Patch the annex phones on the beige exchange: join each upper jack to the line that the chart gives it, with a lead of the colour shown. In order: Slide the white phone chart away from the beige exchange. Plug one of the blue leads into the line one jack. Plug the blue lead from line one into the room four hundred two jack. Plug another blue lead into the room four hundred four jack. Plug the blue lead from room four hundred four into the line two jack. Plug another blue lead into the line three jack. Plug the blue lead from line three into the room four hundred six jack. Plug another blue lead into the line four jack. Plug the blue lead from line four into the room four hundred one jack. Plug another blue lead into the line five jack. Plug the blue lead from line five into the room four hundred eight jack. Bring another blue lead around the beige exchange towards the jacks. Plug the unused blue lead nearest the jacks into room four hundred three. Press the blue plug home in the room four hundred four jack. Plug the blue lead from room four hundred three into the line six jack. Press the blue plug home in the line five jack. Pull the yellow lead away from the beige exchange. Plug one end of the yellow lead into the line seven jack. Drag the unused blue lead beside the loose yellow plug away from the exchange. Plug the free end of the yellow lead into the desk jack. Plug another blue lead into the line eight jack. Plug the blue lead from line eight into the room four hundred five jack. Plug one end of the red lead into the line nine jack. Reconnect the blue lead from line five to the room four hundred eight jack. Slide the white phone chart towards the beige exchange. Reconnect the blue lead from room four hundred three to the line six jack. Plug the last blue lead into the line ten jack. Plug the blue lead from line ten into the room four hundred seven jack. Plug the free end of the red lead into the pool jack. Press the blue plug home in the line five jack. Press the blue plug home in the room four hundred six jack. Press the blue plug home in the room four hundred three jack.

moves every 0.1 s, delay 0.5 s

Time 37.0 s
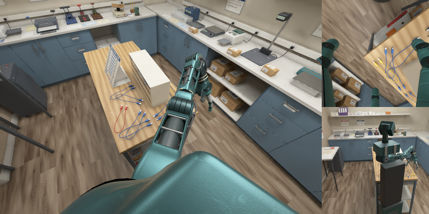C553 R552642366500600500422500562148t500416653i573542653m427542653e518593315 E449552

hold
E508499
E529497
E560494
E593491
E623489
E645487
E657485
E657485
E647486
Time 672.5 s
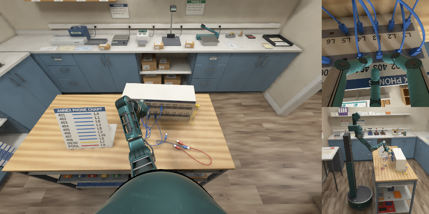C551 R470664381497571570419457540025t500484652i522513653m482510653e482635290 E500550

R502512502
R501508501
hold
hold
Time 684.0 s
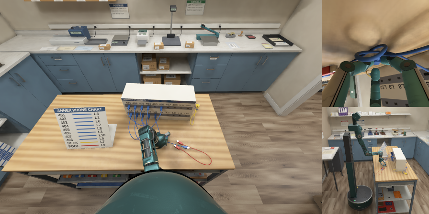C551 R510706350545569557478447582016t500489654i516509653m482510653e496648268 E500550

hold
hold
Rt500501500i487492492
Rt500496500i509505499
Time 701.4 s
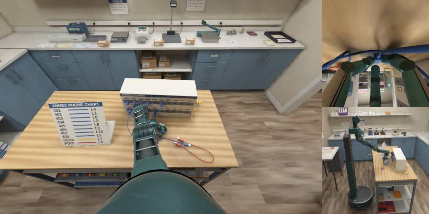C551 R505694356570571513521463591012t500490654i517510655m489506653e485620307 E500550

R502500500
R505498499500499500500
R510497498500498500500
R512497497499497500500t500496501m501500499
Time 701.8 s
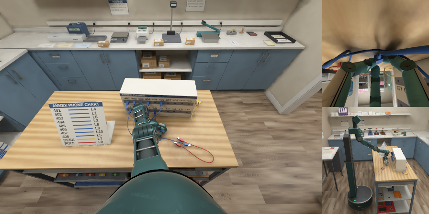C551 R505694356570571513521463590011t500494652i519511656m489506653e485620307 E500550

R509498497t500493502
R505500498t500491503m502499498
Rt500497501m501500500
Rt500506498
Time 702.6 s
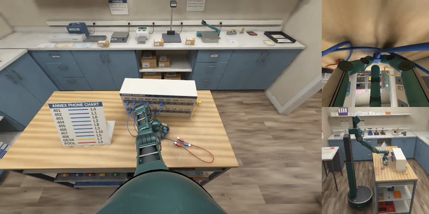C551 R509693355569571515518464591013t500484655i515509655m490506652e488627302 E500550

Rt500514493
Rt500517491
Rt500518489
Rt500516490
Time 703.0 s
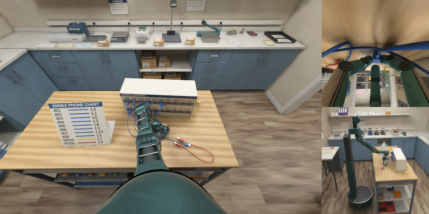C551 R510693355569571515518464591012t500487654i516509655m490506652e488627301 E500550

hold
Rt500492505
Rt500486507
Rt500483508
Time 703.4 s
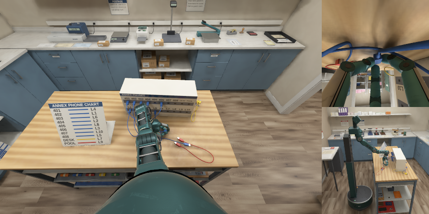C551 R510693355569571515518464591011t500492652i518511656m490506653e488627301 E500550

hold
Rt500505499i492495497
Rt500518491i493496497
hold
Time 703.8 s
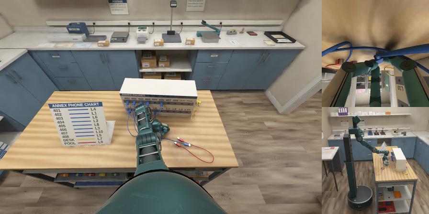C551 R510693355569571515518464591010t500496650i520511657m489506653e488627301 E500550

Rt500517491
Rt500516491
Rt500518490
Rt500520490
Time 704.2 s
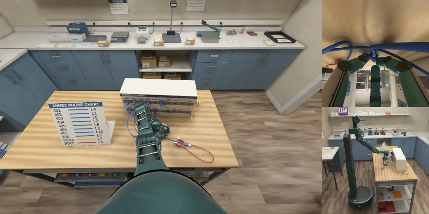C551 R510693355569571515518463591012t500478658i508505652m489506653e488627302 E500550

Rt500507494i507504500
R500500500t500490497i509505499
Rt500490497i509505499
Rt500486500i508505499
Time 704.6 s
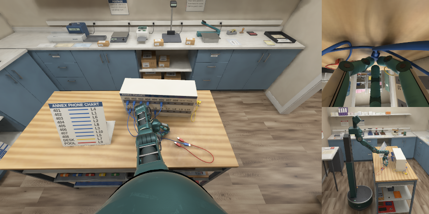C551 R510693355569571515518463591007t500489653i511506653m489506653e488627302 E500550

Rt500493503i502501500
Rt500498503i498499500
hold
Rt500502501
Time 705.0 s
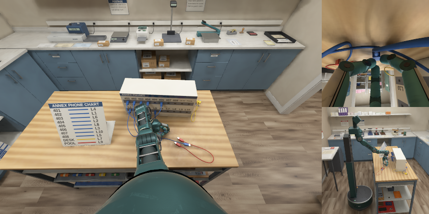C551 R510693355569571515518464591011t500491649i518510654m489506653e488627301 E500550

hold
hold
hold
hold
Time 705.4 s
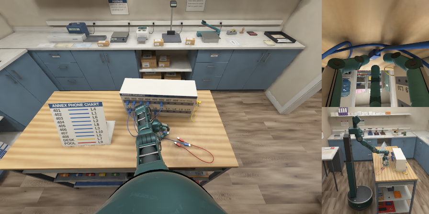C551 R510693355569571515518464591024t500478652i522513653m489506653e488627301 E500550

R500501500e500495501
Re499489503
Re498482506
Re498477508
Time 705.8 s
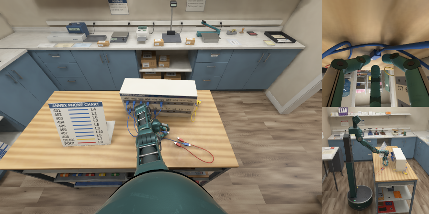C551 R510693355569571515518464591021t500480653i521512653m489506653e488627301 E500550

Re498474510
R500499500e497475511
Re498481509
hold
hold
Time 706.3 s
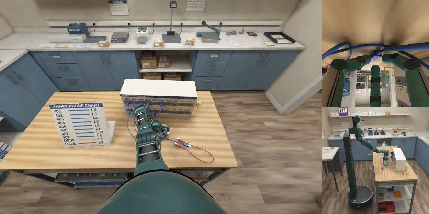C551 R510695355569571515518464591021t500480653i521512653m489506653e488625303 E500550

hold
hold
Re501513493
Re502521489
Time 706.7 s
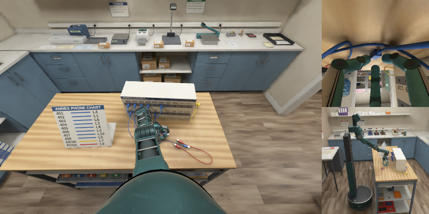C551 R510700355569571515518463591021t500480653i521512653m489506653e486620307 E500550

Re502522489
Re501515493
hold
hold
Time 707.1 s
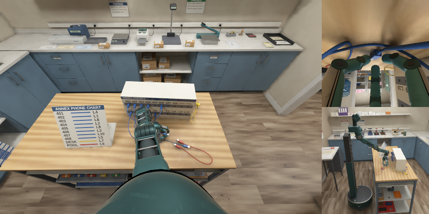C551 R510700355569571515518464591021t500480653i520512653m489506653e486620307 E500550

hold
hold
R499500499
R498500498
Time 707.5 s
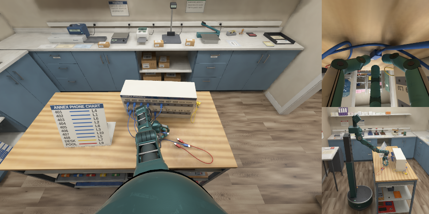C551 R510696355569571515518464591021t500480653i520512653m489506653e487624303 E500550

R498500498501499500500
R497501499
R496501500501499499500
R496501501
R497502501500499499500
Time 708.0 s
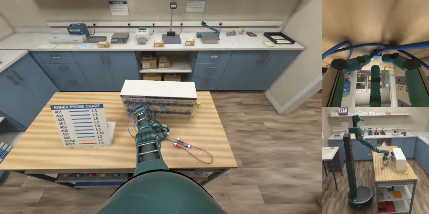C551 R509696355569571515518464591021t500480653i520512653m489506653e487625303 E500550

R497502501
R498502500
hold
R500501500
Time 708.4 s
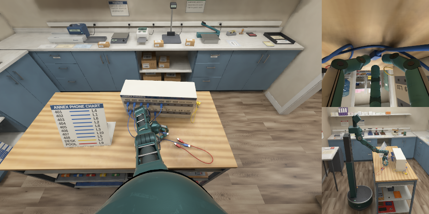C551 R508697355569570517516462591021t500480653i520512653m489506653e487626302 E500550

hold
R500500500
hold
hold
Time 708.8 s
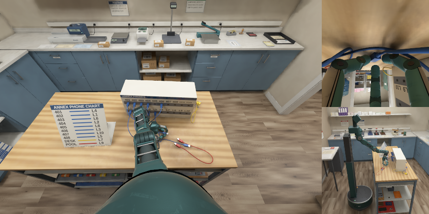C551 R507697355570570517516462591021t500480653i520512653m489506653e486625302 E500550

Ri495497500
hold
Ri496498499
hold
hold
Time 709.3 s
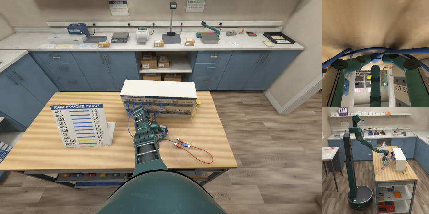C551 R507698355570570517516462591021t500480653i520512653m489506653e486625303 E500550

Ri499499500
Rt500501500i498499500
hold
Rt500502499i497498499
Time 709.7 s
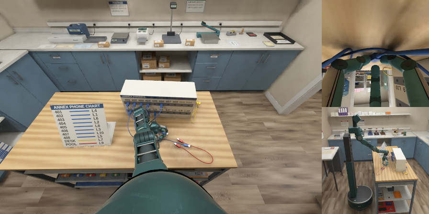C551 R507698355570570517516462591018t500480653i517510653m489506653e486625303 E500550

hold
Ri498499499
hold
Rt500510500i500500499
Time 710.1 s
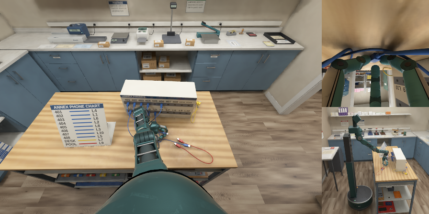C551 R507698355570570517516462591017t500480653i516509653m489506653e486625303 E500550

Rt500512501
Ri501500499
hold
Ri495497498
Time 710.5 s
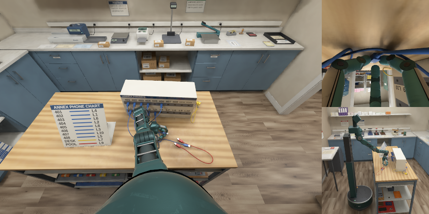C551 R507698355570570517516462591016t500481652i515508653m489506653e486625303 E500550

Ri492495498
Ri489494497
hold
Ri498499499
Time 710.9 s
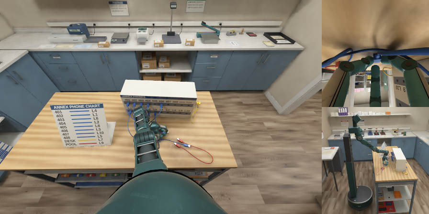C551 R507698355570570517516462591013t500488655i518510653m489506653e486625303 E500550

Ri497498498
Ri495497497
Ri492496496
Ri490494495
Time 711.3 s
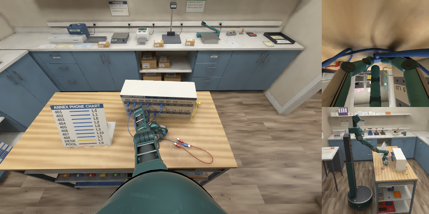C551 R507698355570570517516462591013t500489655i518510653m489506653e486625303 E500550

Ri489493495
R500499500i487493494
R501498500
R502498499
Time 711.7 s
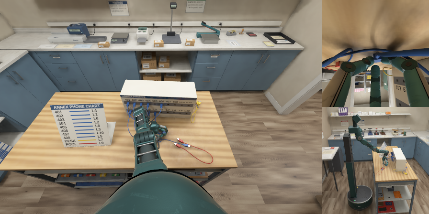C551 R507697355570570517516462591013t500489655i518510653m489506653e486625303 E500550

R503498499
hold
R501499500
hold
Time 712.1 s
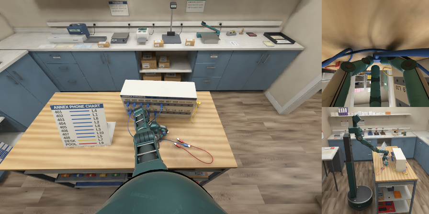C551 R507697355570570517516462591012t500487655i516509652m489506653e486625303 E500550

hold
hold
Re501508496
hold
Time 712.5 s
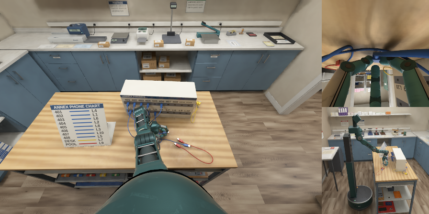C551 R508697355570570517516462591012t500487656i515509652m489506653e486626301 E500550

Re501513495
hold
hold
hold
hold
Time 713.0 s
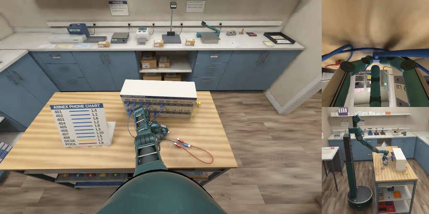C551 R508696355569570517516462591012t500487656i515509652m489506653e487626301 E500550

R500502500
R501503500
R500504501498500499500
R500503501496500499500
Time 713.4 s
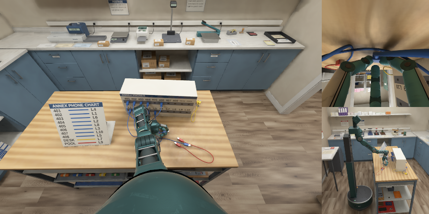C551 R508694355570570517516462591012t500487656i515509652m489506653e487628300 E500550

R499502501
R499503500
R499503499
R499503499i501500501
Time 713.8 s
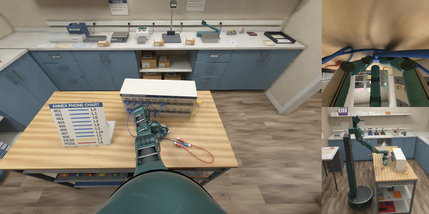C551 R508695355570570517516462591012t500487656i515509652m489506653e487628300 E500550

hold
R499503499
hold
R499503500499499500500i497499500
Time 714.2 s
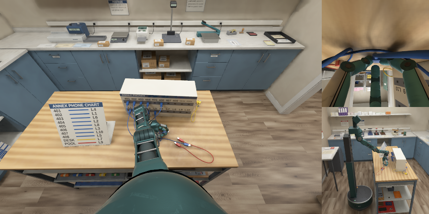C551 R508695355570569515515465592012t500487656i515509652m489506653e486623304 E500550

Ri496498499
hold
Rt500501500i502501500
Rt500501500i504502500
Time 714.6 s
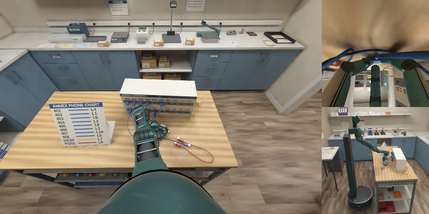C551 R508695355570569515515465592013t500488655i517510653m489506653e485623305 E500550

Rt500501500i506503500
Ri506503501
Ri506503502
Rt500500499i506503504
Ri505503504
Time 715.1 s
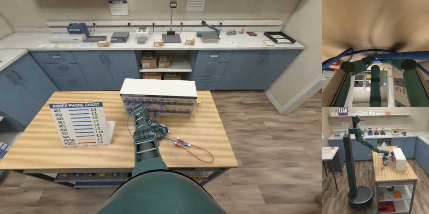C551 R508695355571569515515465593013t500488655i517510653m489506653e485623305 E500550

Ri504502504
Rt500501500
Ri506503504
Ri507504503
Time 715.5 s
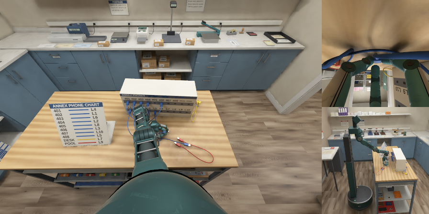C551 R508695355571569515515465593014t500488655i518511652m489506653e485623305 E500550

Ri509505503
Ri510506502
Ri511506501
R501503500i512507501
R500502500
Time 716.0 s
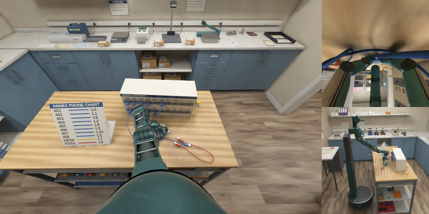C551 R508695355570569515514465593014t500487656i517510654m489506653e485623305 E500550

R500501500i511506503
R500500500i509505505
Ri504502504
Ri500500503
Ri499499503
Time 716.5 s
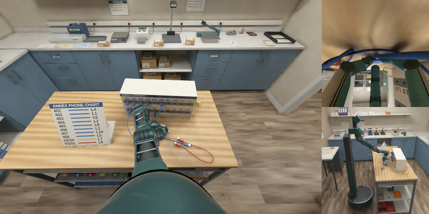C551 R508695355570569515515465593015t500488655i519511652m489506653e485623305 E500550

Ri497498502
Ri497498500
Ri498499498
Ri500500497
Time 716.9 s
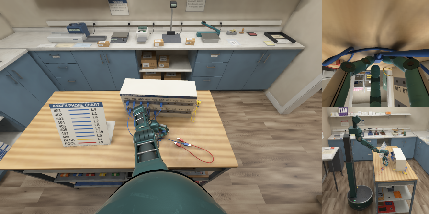C551 R508695355570570515514465593016t500488655i520512654m489506653e486624304 E500550

Ri503502498
Ri503502497
hold
hold
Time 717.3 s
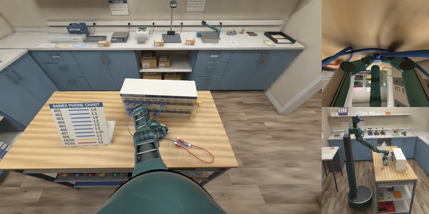C551 R508695355570570515514465593014t500486656i518510655m489506653e486624304 E500550

Ri499499502
Ri495497502
Ri491495501
Ri491495501
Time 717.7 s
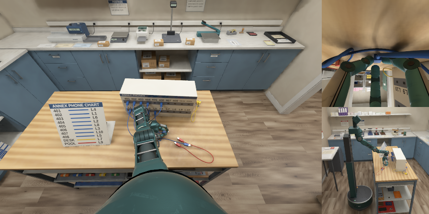C551 R508695355570570515514466593015t500487655i520511651m489506653e486624304 E500550

hold
Ri495497499
Ri498499497
Ri502501498
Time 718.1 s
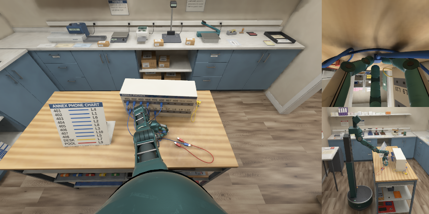C551 R508695355570570515514466593014t500487655i518511653m489506653e486624304 E500550

R501500500i507504498
R501498500i507504498
hold
R500498500i497498501
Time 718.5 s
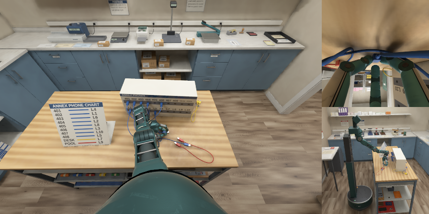C551 R508695355570570515514465593014t500485656i516509655m489506653e486624304 E500550

R500498500
hold
Ri495497500
Ri494496499
